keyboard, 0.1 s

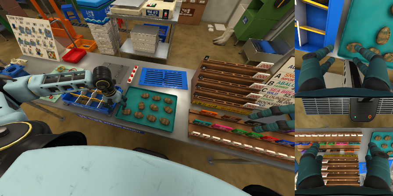R 359 260 70, 0 100 0, -97 0 25, 112, tips 19 -66 131, 19 66 131, -19 66 131, -19 -66 131. L -169 492 263, 0 100 0, 100 0 2, 47, tips 19 32 131, 19 -31 131, -19 -32 131, -19 32 131. Base. Camera 573, 0 84 54, 100 0 0

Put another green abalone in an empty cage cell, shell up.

L> d4 f6 s1
